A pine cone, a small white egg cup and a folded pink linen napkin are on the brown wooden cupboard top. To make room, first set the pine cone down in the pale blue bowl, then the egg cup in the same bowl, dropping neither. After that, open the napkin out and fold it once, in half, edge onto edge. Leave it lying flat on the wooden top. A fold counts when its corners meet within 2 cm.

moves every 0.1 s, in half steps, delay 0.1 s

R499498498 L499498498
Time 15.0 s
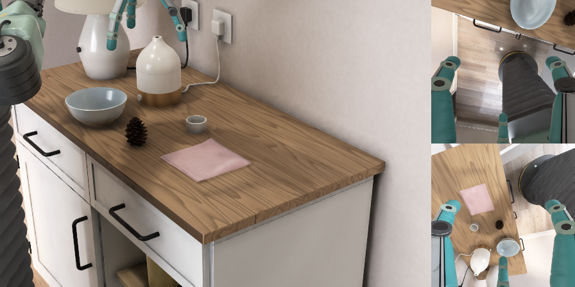C526 R459606593500600500402500519142t500418647i571541647m429541647e407572632 L374614658500600500598500481142t500582647i571459647m429459647e305568650

hold
R499500498499498502500
R499506498497494503500e496502501
R499514496496490507500e496496499
R501520496493486511500e495492497
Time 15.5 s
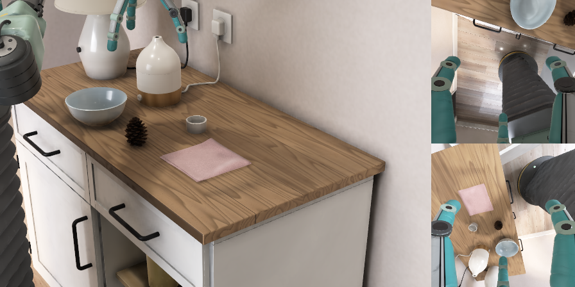C526 R459607593498600498401498516142t500418647i571541647m429541647e407572631 L374614658500600500598500481142t500582647i571459647m429459647e305568650

R503526495493482513500e495488495
R505534497490476514500e495490495
R508540500490472516500e494484492
R509546506490468516500e494482492
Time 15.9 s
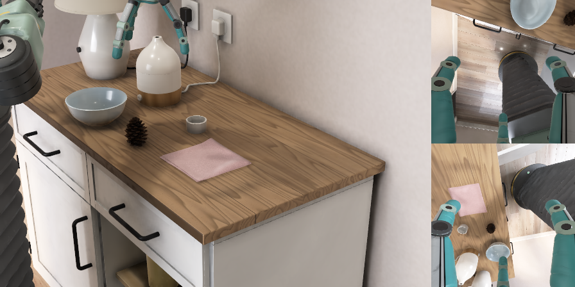C526 R460614592489599492401490503142t500418647i571541647m429541647e407569630 L374614658500600500598500481142t500582647i571459647m429459647e305568650

R512552511490464514500e492480490
R511558520493462511500e490480491
R511562530494460507500e486480490
R508564541497458505500e485476488
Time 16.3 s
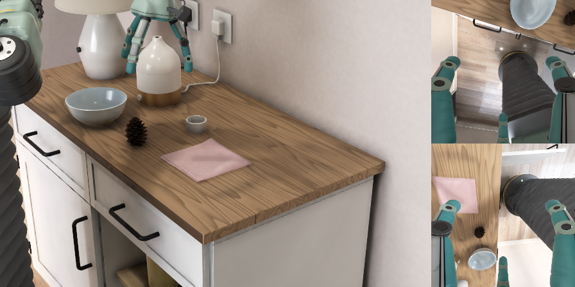C526 R462624595484597483404481481142t500418647i571541647m429541647e406565628 L374614658500600500598500482142t500582647i571459647m429459647e305568650

R505566551499456502500e485478488
R500568562504456501500e485478488
R495566573509458498500e483478487
R487564583512460495500e483478487
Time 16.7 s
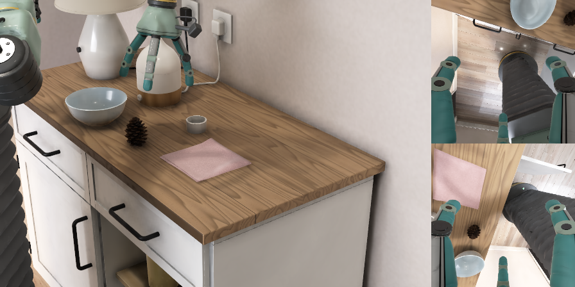C526 R463635604487597480411479459142t500418647i571541647m429541647e404561626 L374614658500600500598500481142t500582647i571459647m429459647e305568650

R479558590514462493500e481478487
R472550592517466492500e481478487
R466544590519470492500e483480487
R461536587519474492500e485484488
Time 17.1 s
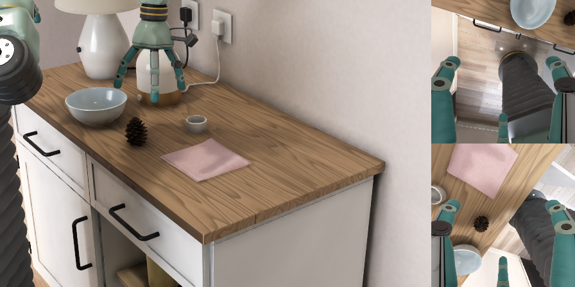C526 R459647623495599487424488436142t500418647i571541647m429541647e400556623 L374614658500600500598500481142t500582647i571459647m429459647e305568650

R458528580518478494500e487486488
R461520570516482496500e488488491
R464514559516486496500e492490492
R469510546511490497500e495494495
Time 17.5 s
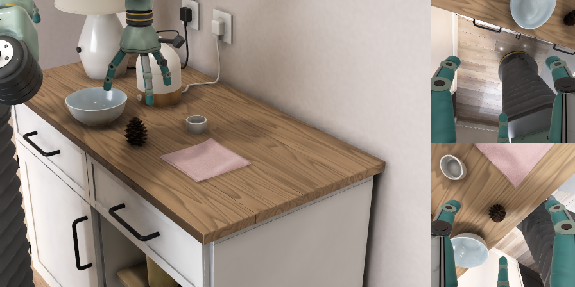C526 R452652636499600496432496427142t500418647i571541647m429541647e397553621 L374614658500600500598500482142t500582647i571459647m429459647e305568650

R477506531509492498500
R487502517
hold
hold
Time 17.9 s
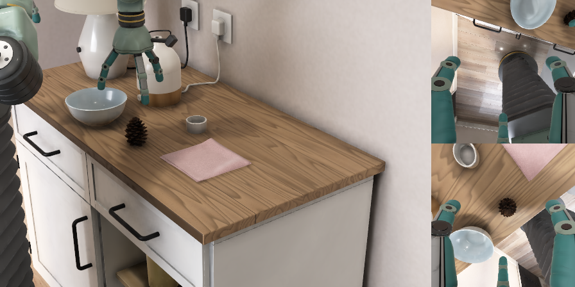C526 R450653641500600500435500424142t500418647i571541647m429541647e396552620 L374614658500600500598500482142t500582647i571459647m429459647e305568650

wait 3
R497496495
R497494495
hold
hold
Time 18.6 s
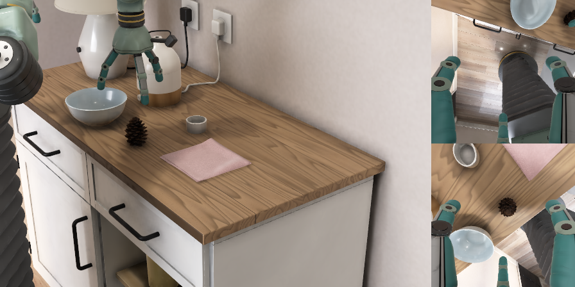C526 R449653641500600500435500424142t500418647i571541647m429541647e396552620 L374614658500600500598500481142t500582647i571459647m429459647e305568650

hold
R499504498t500502500i498499500m502499500 L491498496
R499514498t500511500i491495500m509495500 L480498491
R499528498t500512500i490494500m510494500 L463498482
R499536498t500510500i491495500m509495500 L447498474
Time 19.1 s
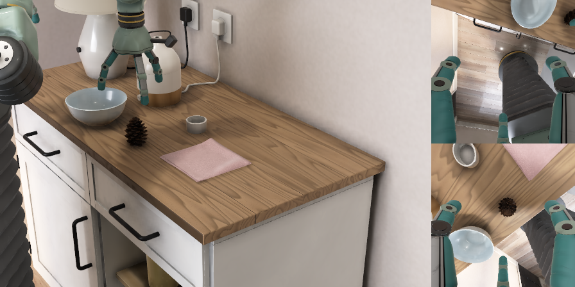C526 R449654641500600500435500424135t500425647i565538647m435538647e397553621 L372614657500600500598500482142t500582647i571459647m429459647e302568650

R499540498t500507499i491495499m509495499 L430496467
R499540498t500506500i491495500m509495500 L417496460
R497532497t500505500i491495500m509495500 L410496458
R499520498t500506500i490494500m510494500 L406498455
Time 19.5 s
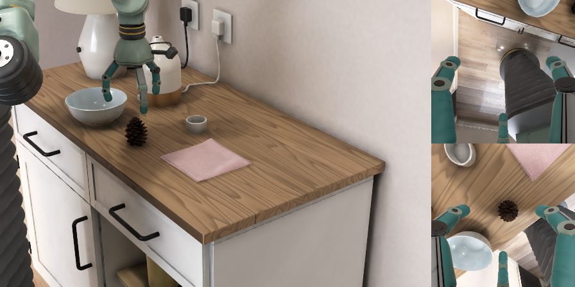C526 R450661641500600499435499424113t500434647i555532647m445532647e399556623 L362614652500600500598500482142t500582647i571459647m429459647e293568650

R499508498t500507500i490494500m510494500 L406498455
Rt500508500i490494500m510494500 L406498455
Rt500508500i496498500m504498500 L408498455
Rt500508500i496498500m504498500 L412498458
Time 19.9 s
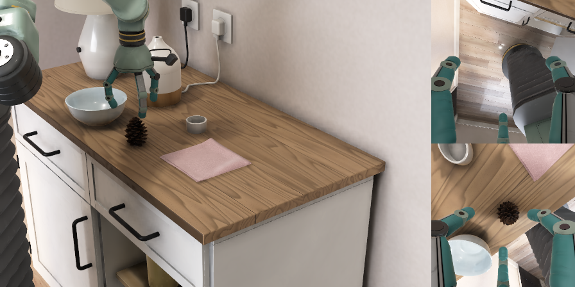C526 R449664641500600500435500424088t500443647i543525647m457525647e399558624 L343614644500600500598500482142t500582647i571459647m429459647e273570648

Rt500508500i497498500m503498500 L421498463
Rt500508500 L432498468
Rt500507499i487492498m513492498 L451498475
Rt500502500i499499500m501499500 L468498481
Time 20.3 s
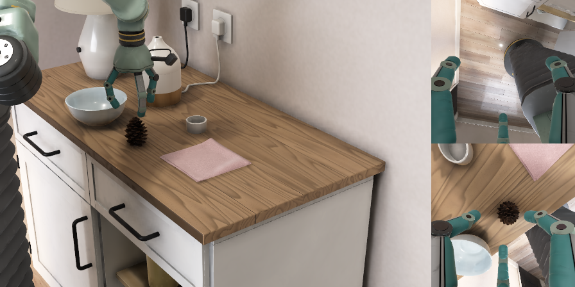C526 R449664641500600500435500424078t500452647i540523647m460523647e399558624 L331615638500600500598500481142t500582647i571459647m429459647e263571645

Rt500501500
L495498495
hold
Ri501501500m499501500
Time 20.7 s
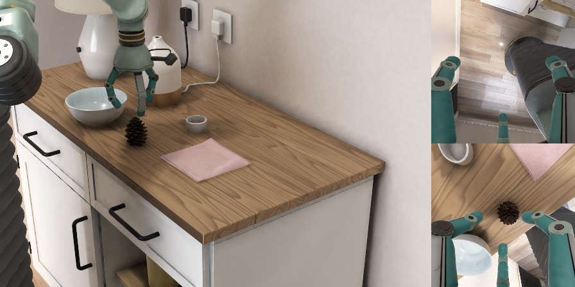C526 R449664641500600500435500424073t500455647i539522647m461522647e399558624 L326615636500600500598500482142t500582647i571459647m429459647e259572643

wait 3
L501496496
hold
hold
R502500494503500505500 L501496496
R503504490503500511500
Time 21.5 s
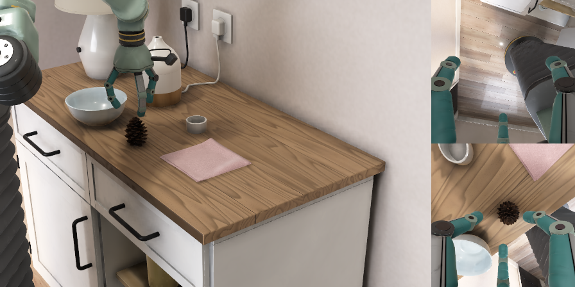C526 R449664641500600500435500424074t500455647i539522647m461522647e400558624 L326614636500600500598500482142t500582647i571459647m429459647e259571643

R504518486504500518500
R504534485503500519500e548524515
R504552486e529552530
R504560493502500507500e511564536
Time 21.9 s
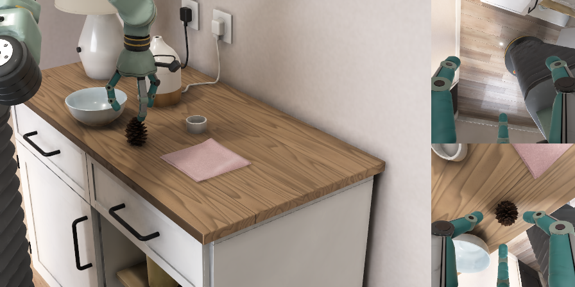C526 R450668639490599502435495424074t500455647i539522647m461522647e408561625 L326614636500600500598500481142t500582647i571459647m429459647e259571643

R501554496501500502500e502558532
R499538498e500546523
R499518498
R499506498
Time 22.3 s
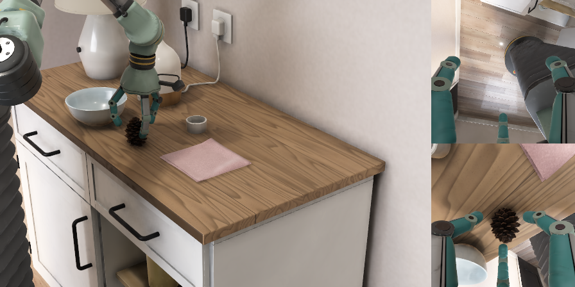C526 R450677638488599502435494424074t500455647i539522647m461522647e408568630 L326614636500600500598500482142t500582647i571459647m429459647e259571643

hold
Rt500504500i496498500m504498500
Rt500512500i490494500m510494500
R501498498t500512500i490494500m510494500
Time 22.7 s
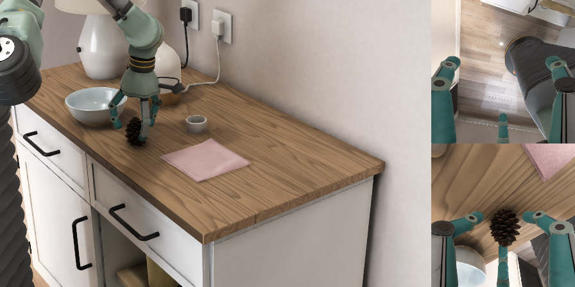C526 R450678638488599502435494424067t500459647i536521647m464521647e408569630 L326614636500600500598500481142t500582647i571459647m429459647e259571643

Rt500512500i489494500m511494500
Rt500512500i489494500m511494500
Rt500502499i497498499m503498499
Rt500505498i493495497m507496497
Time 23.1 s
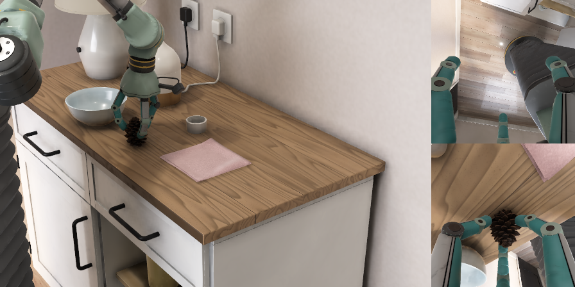C526 R450678638488599502435494424044t500471647i526515647m474515647e408569630 L326614636500600500598500482142t500582647i571459647m429459647e259571643

Rt500509496i487492494m512493494
R501496498t500511496i485492494m514493494
R501488498t500510497m512495496
R499476498i485492494
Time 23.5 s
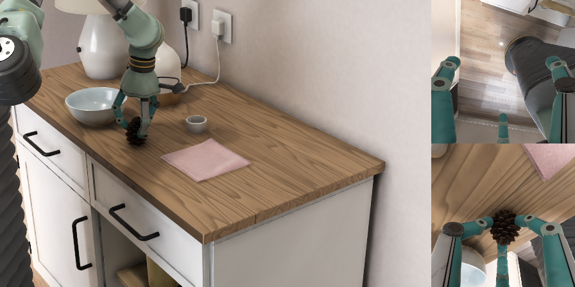C526 R450678638488599502435494424039t500474645i526515646m476512645e408569630 L326614636500600500598500482142t500582647i571459647m429459647e259571643

R499458498t500507498i485491494m511498497
R501446498
R501446498i490494496
R499458498t500504499i494497499m506496498
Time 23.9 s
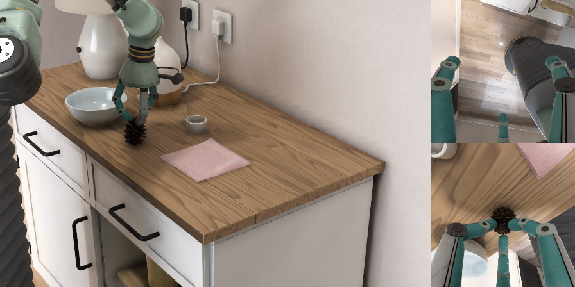C526 R450669638488599503435494424018t500481643i513507641m486510642e406563627 L326614636500600500598500482142t500582647i571459647m429459647e259571643

R499476498t500505500i497498500m505496499
R501488498t500496504i508505506m493502505
hold
Ri508505504m492504504
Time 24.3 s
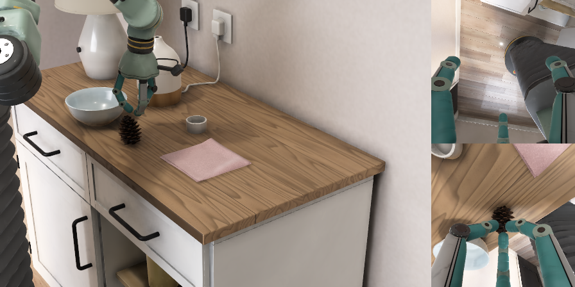C526 R450666638488599502435494424023t500479646i516509646m484509646e405561626 L326614636500600500598500481142t500582647i571459647m429459647e259571643

hold
Rt500499500
hold
hold
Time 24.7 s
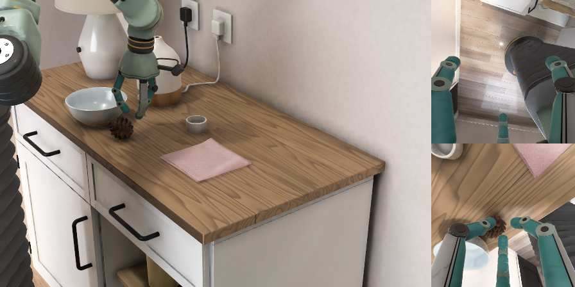C526 R450666638488599502435494424029t500477647i520511647m480511647e405561626 L326614636500600500598500481142t500582647i571459647m429459647e259571643

hold
hold
hold
hold
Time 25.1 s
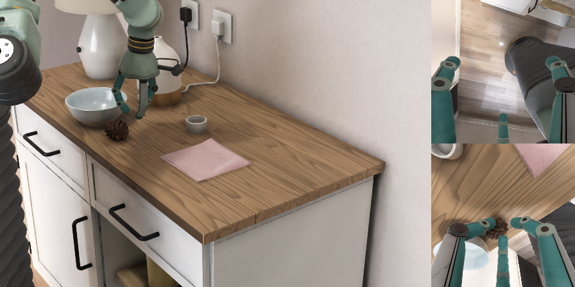C526 R450666638488599502435494424029t500477647i520511647m480511647e405561626 L326614636500600500598500481142t500582647i571459647m429459647e259571643

R498498499500498500500t500492500i507504500m493504500
R496498501501496498500t500484500i514508500m485508500
R491500504501494498500t500477500i521512500m479512500
R486500505501490498500t500480500i518511500m482511500
R481502508501488498500i512507500
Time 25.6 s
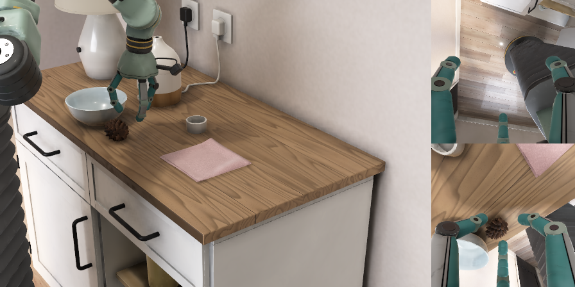C526 R448667639489599502438495422071t500456647i537521647m462521647e403562626 L326614636500600500598500482142t500582647i571459647m429459647e259571643

R479502511501484496500
R476502512501484496500
R477502510501482496500
R479502511501484496500m499500500
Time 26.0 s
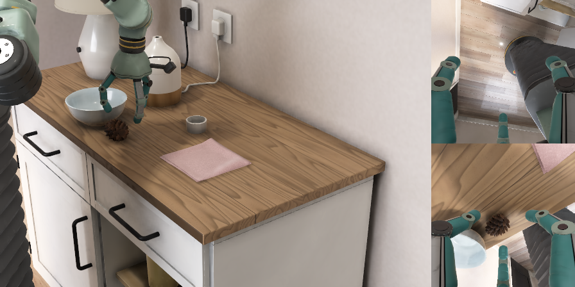C526 R445667641491600501444496417083t500450647i543525647m458525647e400562627 L326614636500600500598500482142t500582647i571459647m429459647e259571643

R479504511501482496500
R478504513501484496500
R479504511501484496500
R480502511501486496500
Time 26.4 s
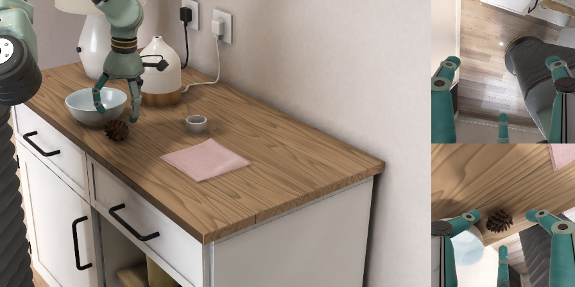C526 R441669644493600501454498411083t500450647i543525647m457525647e394563627 L326614636500600500598500481142t500582647i571459647m429459647e259571643

R481502508501486498500
R486500507501490498500
R491500502501492498500
R498498501
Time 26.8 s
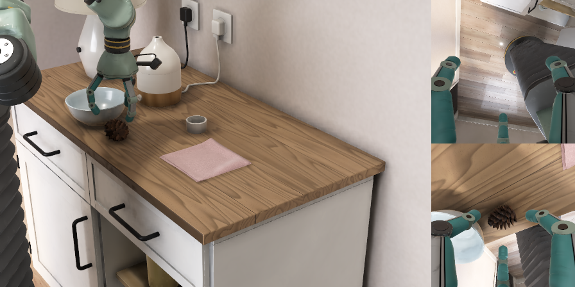C526 R438669646495600501461499408083t500450647i543525647m457525647e391563627 L326614636500600500598500481142t500582647i571459647m429459647e259571643

hold
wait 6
R503504497
R503512497500502500500
R501528498
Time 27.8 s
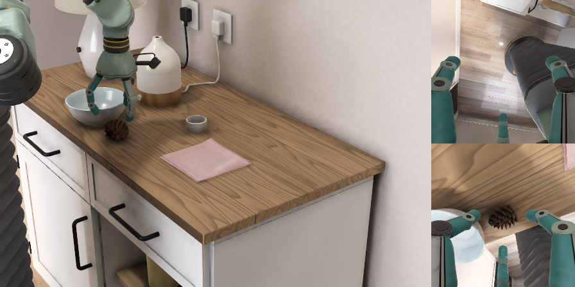C526 R438669646495600501461499408083t500450647i543525647m457525647e391564627 L326614636500600500598500482142t500582647i571459647m429459647e259571643

R500540500501504498500
R500548500501504498500
R501548498501504498500
R501538498
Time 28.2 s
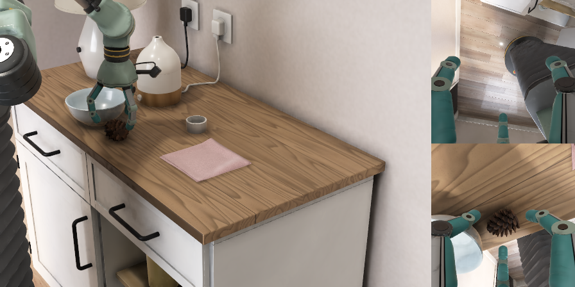C526 R438677646496600501459499409083t500450647i543525647m457525647e392570630 L326614636500600500598500481142t500582647i571459647m429459647e259571643

R499524498501502498500
R501512498
hold
hold
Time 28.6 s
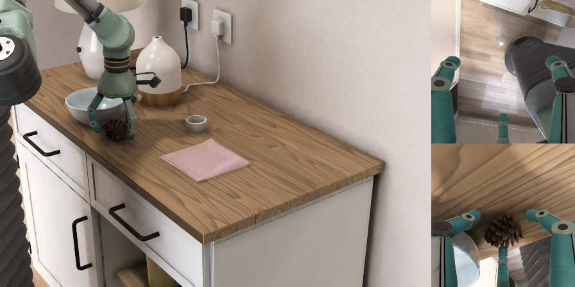C526 R438682646497600501458499409083t500450647i543525647m457525647e392572631 L326614636500600500598500482142t500582647i571459647m429459647e259571643

Rt500504500i496498500m504498500
Rt500512500i490494500m510494500
Rt500512500i490494500m510494500
Rt500512500i489494500m511494500
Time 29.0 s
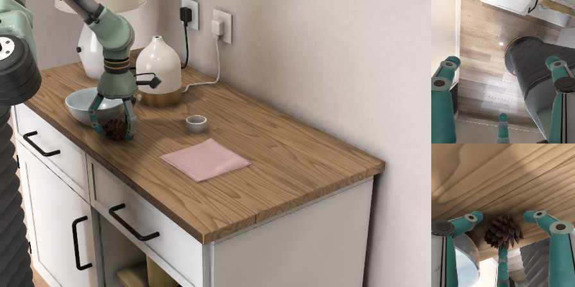C526 R438682646497600501458499409066t500460647i536521647m464521647e392572631 L326614636500600500598500481142t500582647i571459647m429459647e259571643

Rt500513500i489494500m511494500
Rt500513500i489494500m511494500
Rt500513500i489494500m511494500
Rt500504498i495497498m505497498
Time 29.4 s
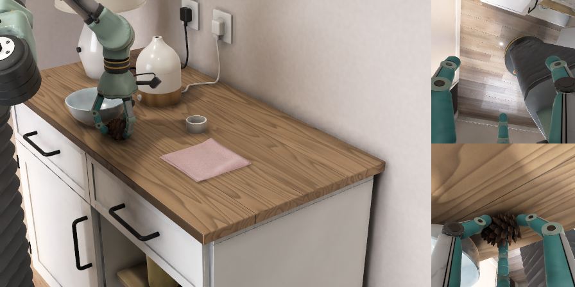C526 R438682646497600501458499409048t500470648i528517648m472517648e392572631 L326614636500600500598500482142t500582647i571459647m429459647e259571643

Rt500509495i488492494m512492494
Rt500515493i481488490m519488490
Rt500517493i479488490m520487490
Rm519488492
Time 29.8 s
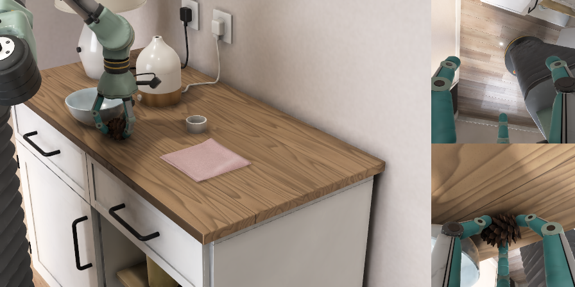C526 R438682646497600501458499409046t500470647i527515647m473516646e392572631 L326614636500600500598500481142t500582647i571459647m429459647e259571643

Ri481489492
hold
Rt500516494
hold
R501496498
R501492496
R501484496
R502468494
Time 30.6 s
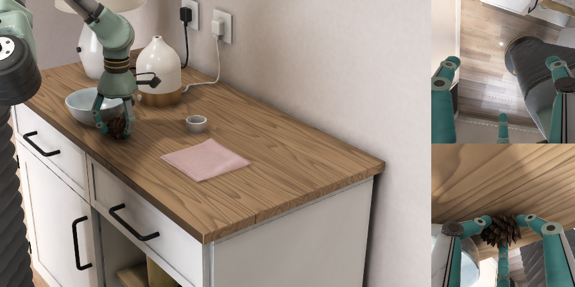C526 R438681646497600501458499409046t500470647i527516647m473516646e392572631 L326614636500600500598500481142t500582647i571459647m429459647e259571643

R501452496
R499432502499502502500e491460479
R495422511499504502500e494450474
R488422532499510502500e501450473
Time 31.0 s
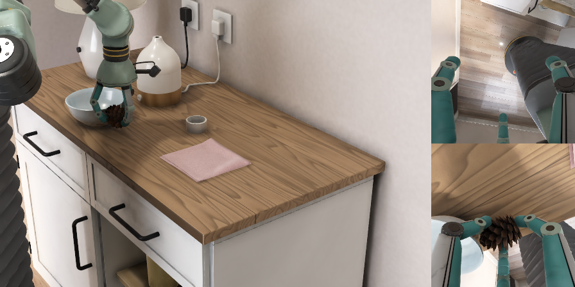C526 R438671646496600501457499410044t500471646i526515646m473516646e390565627 L326614636500600500598500482142t500582647i571459647m429459647e259571643

R478434554499514504500e506460479
R469454579500522506500e505490495
R465472594500528508500i482491492m518487491e499520512
R465486596500530508500e496540522
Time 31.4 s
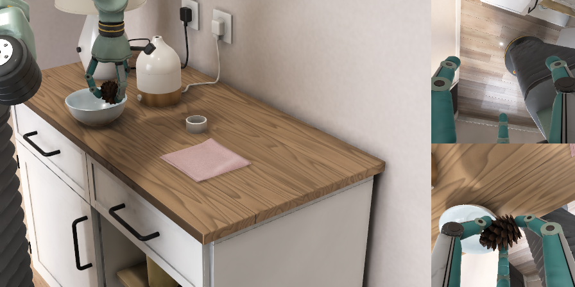C526 R434662657494600501449498414044t500471646i525515646m473516646e391560624 L326614636500600500598500481142t500582647i571459647m429459647e259571643

R467492588500526508500
R475494566500520506500
R483494541501514504500
R493496519i484490493m518487492
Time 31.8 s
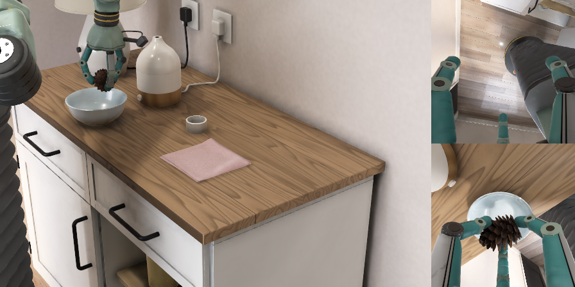C526 R428661673490600501436495423044t500471646i525515646m473515646e390567628 L326614636500600500598500482142t500582647i571459647m429459647e259571643

hold
R500498500
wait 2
R501510496500502500500
R501524496
